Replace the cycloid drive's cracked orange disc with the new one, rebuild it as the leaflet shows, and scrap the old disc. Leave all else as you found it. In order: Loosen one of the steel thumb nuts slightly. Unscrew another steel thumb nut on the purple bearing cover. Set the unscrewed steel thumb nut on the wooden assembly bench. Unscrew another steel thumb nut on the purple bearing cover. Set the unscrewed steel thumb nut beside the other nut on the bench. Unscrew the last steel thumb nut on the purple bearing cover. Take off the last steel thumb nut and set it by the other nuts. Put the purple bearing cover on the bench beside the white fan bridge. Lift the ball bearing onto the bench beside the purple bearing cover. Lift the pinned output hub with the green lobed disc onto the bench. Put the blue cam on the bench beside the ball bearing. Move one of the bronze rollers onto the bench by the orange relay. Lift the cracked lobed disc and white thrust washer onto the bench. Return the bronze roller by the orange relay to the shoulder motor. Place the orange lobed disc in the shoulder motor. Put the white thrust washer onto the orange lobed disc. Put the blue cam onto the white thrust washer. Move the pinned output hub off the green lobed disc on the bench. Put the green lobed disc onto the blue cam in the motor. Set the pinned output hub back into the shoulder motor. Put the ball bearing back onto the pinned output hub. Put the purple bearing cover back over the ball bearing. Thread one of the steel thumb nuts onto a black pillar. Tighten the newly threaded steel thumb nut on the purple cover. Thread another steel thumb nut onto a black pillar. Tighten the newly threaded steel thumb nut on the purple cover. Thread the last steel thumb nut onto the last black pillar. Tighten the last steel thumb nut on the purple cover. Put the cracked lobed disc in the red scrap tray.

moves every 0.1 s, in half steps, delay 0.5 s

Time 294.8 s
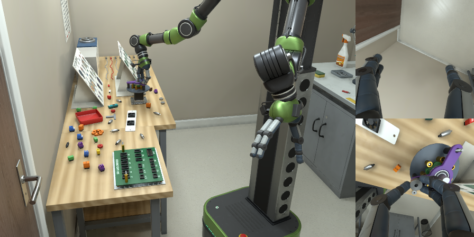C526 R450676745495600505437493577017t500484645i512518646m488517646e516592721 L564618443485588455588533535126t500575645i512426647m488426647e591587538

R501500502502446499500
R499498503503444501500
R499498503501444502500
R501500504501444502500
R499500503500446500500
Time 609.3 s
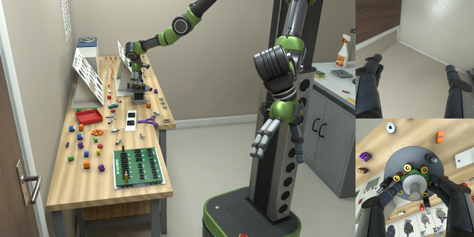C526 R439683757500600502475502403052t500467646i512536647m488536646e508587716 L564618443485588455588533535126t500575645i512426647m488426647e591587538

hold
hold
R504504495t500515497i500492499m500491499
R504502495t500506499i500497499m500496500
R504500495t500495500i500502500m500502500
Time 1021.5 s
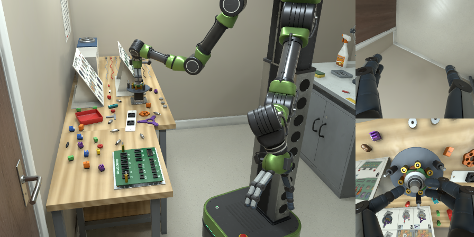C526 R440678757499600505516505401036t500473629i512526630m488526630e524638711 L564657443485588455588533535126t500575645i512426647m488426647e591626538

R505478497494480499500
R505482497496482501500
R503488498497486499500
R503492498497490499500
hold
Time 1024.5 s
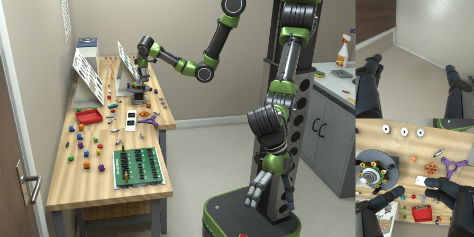C526 R451669725499600501541501409036t500473629i512526630m488526630e537645700 L564657443485588455588533535126t500575645i512426647m488426647e591626538

R526534419499480498500
R525534420499480498500
R526534421
R528536427498494501500
R525536434
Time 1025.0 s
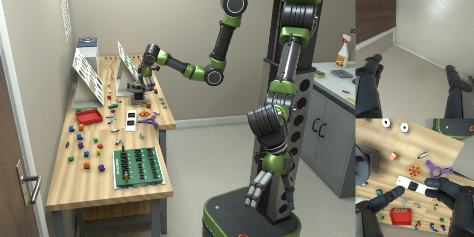C526 R457676707499600500556501417036t500473629i512526630m488526630e548648696 L564657443485588455588533535126t500575645i512426647m488426647e591626538

R523536445
R518538459
R511542473
R505544487
R501542494
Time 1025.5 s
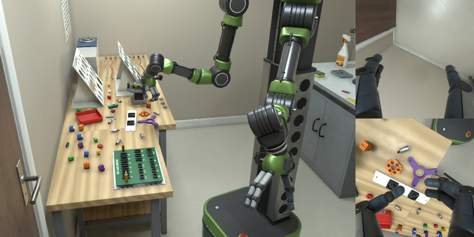C526 R462684689500600500565501424036t500473629i512526630m488526630e555650694 L564657443485588455588533535126t500575645i512426647m488426647e590626538

R502536499
R501530502
R502522503
R501514504
hold
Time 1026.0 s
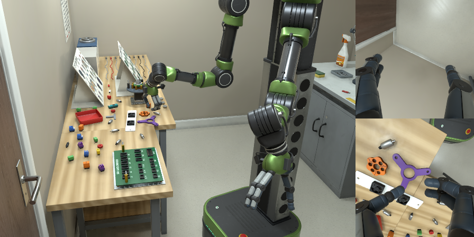C526 R465694681500600500565500424036t500473629i512526630m488526630e559650693 L564657443485588455588533535126t500575645i512426647m488426647e590626538

R501502502
hold
hold
hold
hold
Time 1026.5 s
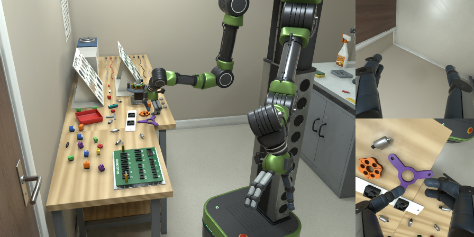C526 R465699681500600500565500424036t500473629i512526630m488526630e559650693 L564657443485588455588533535126t500575645i512426647m488426647e590626538

hold
R501500504
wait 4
Rt500494506i500506506m500506506
Rt500479515i500520514m500521514
Rt500463516i500537516m500537516
Rt500463510i500540509m500540509
Rt500477503
Rt500487499
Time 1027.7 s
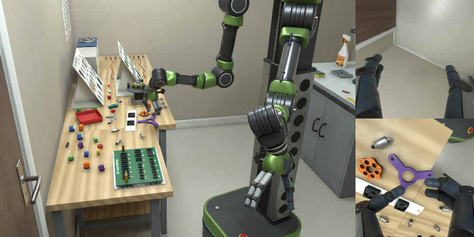C526 R465699681499600500565500424036t500473629i512526630m488526630e559650693 L564657443485588455588533535126t500575645i512426647m488426647e590626538

hold
Ri500501500m500501500
hold
hold
hold
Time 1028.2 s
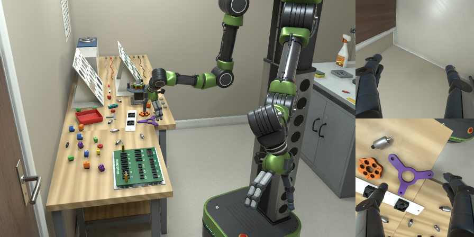C526 R465699681499600500565500424123t500431647i512571647m488571647e559650693 L564657443485588455588533535126t500575645i512426647m488426647e590626538

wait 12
R501500502t500502500i500498500m500498500
R501504502t500510500i500490500m500490500
R501508502t500511500i500488500m500488500
R501512502t500511500i500489500m500489500
R502516503500498500500t500502500i500499500m500499500
R502522503t500505501i500496501m500496501
R502524503t500499500i500499500m500499500
R502522503t500504500i500496500m500496500
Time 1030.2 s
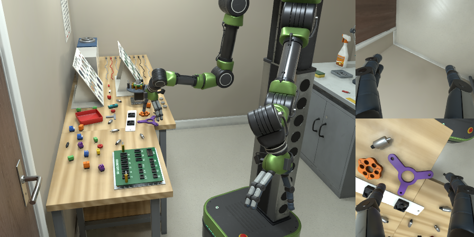C526 R465700681499600500565500424119t500431646i512567647m488567647e559650693 L564657443485588455588533535126t500575645i512426647m488426647e590626538

R502520503t500504500i500497500m500497500
R502518503i500497500m500497500
R501514502t500499500i500500499m500501500
R501512502500498500500t500498499i500501499
R501508502m500502499
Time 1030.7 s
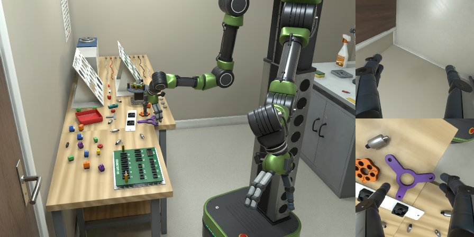C526 R465704681500600500565500424104t500438646i512560647m488560647e560650694 L564657443485588455588533535126t500575645i512426647m488426647e590626538

R499506503
Ri500501500
hold
hold
hold
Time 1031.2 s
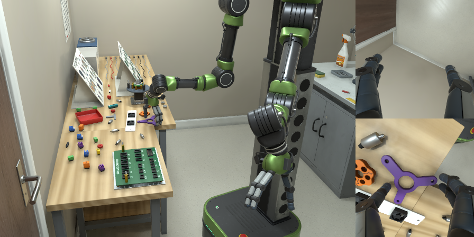C526 R465708682500600500566500425101t500440646i512558646m488559647e560650694 L564657443485588455588533535126t500575645i512426647m488426647e590626538

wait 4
R501500502
R501504502 L502500503
R501508502e499510498 L502506503e499508498
R501508502e499512498 L502508503e499510498
hold
hold
hold
Rt500504500i500495500m500495500
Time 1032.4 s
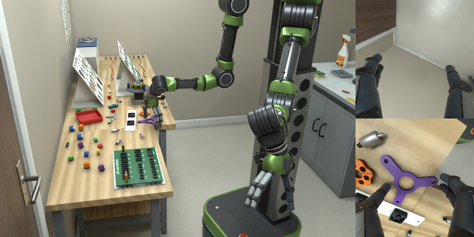C526 R465709682500600500566500425102t500440645i512559646m488559646e560650694 L564657443485588455588533535126t500575645i512426647m488426647e591626538

Rt500505500i500494500m500494500
Rt500505500i500494500m500494500
Rt500505500i500494500m500494500
Rt500505500i500494500m500494500
Rt500501500i500494500m500499500
Rt500504501i500497501m500496501
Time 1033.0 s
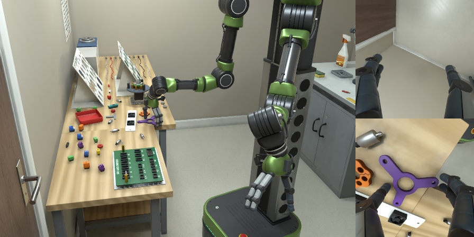C526 R465710681500600500566500425101t500441645i512558646m488558646e560652694 L564658443485588455588533535126t500575645i512426647m488426647e591628538

Rt500509501i500494501m500493501
Rt500514501i500492501m500490501
Rt500513500
Ri500491500
Rm500490500
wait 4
L499496503
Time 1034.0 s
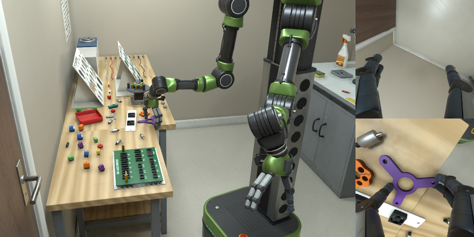C526 R465710682500600500566500425087t500447645i512550647m488551647e560652694 L564658443485588455588533535126t500575645i512426647m488426647e591628538

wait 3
R499498503
R501496502
R501492502
R501490502
R502488503t500504500i500497500m500495500
R501488504t500505500i500494500m500494500
R501484504t500505500m500494500
R499484503t500506500i500494500m500494500
R501484502t500507500i500493500m500493500
R501488502t500505500i500495500m500495500
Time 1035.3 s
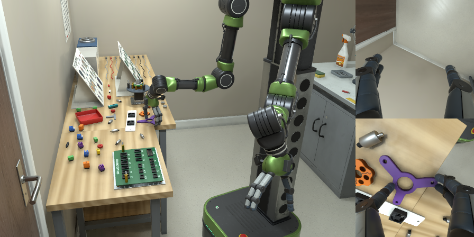C526 R465708681499600500566501425079t500452645i512548647m488549647e560652694 L564658443485588455588533535126t500575645i512426647m488426647e590627538

R501490502t500505500i500495500m500495500
R501492502t500505500i500495500m500495500
Rt500505500i500495500m500495500
Rt500505500i500495500m500495500
Rt500505500i500495500m500495500
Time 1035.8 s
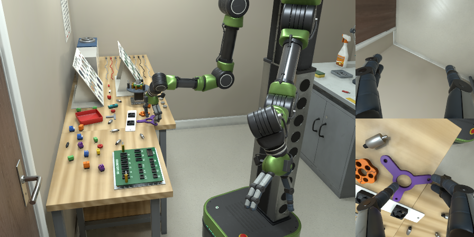C526 R465705682500600500566500425064t500459645i512540647m488540647e560652694 L564658443485588455588533535126t500575645i512426647m488426647e590627538

Rt500505500i500495500m500495500
Rt500505500i500495500m500495500
Rt500505500i500495500m500495500
Rt500505500i500495500m500495500
Rt500505500i500495500m500495500
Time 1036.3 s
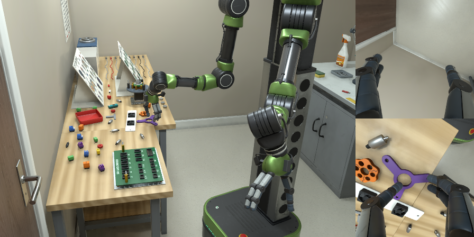C526 R465704682500600500566500425049t500467646i512533647m488533647e560652694 L564658443485588455588533535126t500575645i512426647m488426647e590627538

Rt500505500i500495500m500495500
Rt500505500i500495500m500495500
Rt500505500i500495500m500495500
Rt500505500i500495500m500495500
Rt500505500i500494500m500495500
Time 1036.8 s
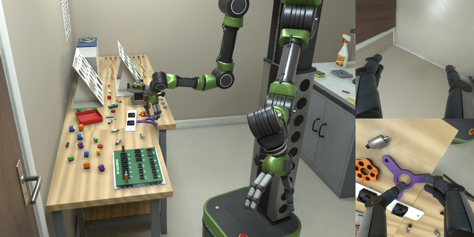C526 R466704682500600500566500425035t500474646i512526647m488526647e560652694 L564658443485588455588533535126t500575645i512426647m488426647e590627538

Rt500505500i500494500m500495500
Rt500505500i500494500m500495500
Rt500505500i500494500m500495500
Rt500505500i500494500m500495500
Rt500505500i500494500m500495500
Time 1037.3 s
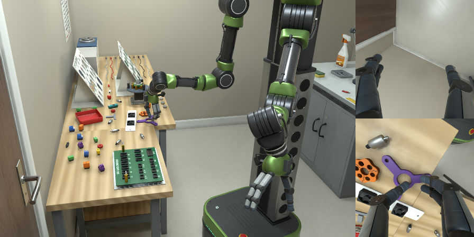C526 R465704682500600500566500425020t500482646i512518647m488519647e560652694 L564658443485588455588533535126t500575645i512426647m488426647e590627538

Rt500492500i500508500m500506500
Rt500482500i500518500m500516500
R499500503t500475500i500526500m500524500
R499502503t500473500i500528500m500527500
R499504503t500473500i500528500m500528500
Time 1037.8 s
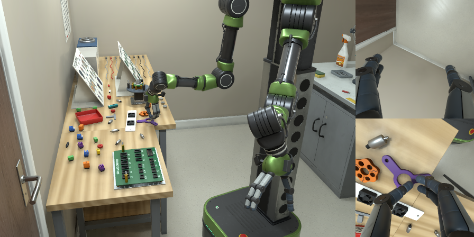C526 R465704682500600500566500425005t500489646i512510647m488512647e560652694 L564658443485588455588533535126t500575645i512426647m488426647e590627538

R501506502t500473499i500527499m500527499
R499508503t500482499m500519499
R501508504
R501506504
R502506503
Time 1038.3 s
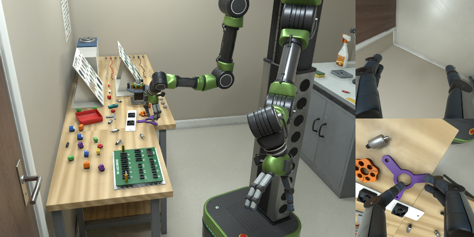C526 R465704682500600500566500425048t500467646i512532647m488532647e560652694 L564658443485588455588533535126t500575645i512426647m488426647e590627538

R502506503
hold
R499502503
hold
hold
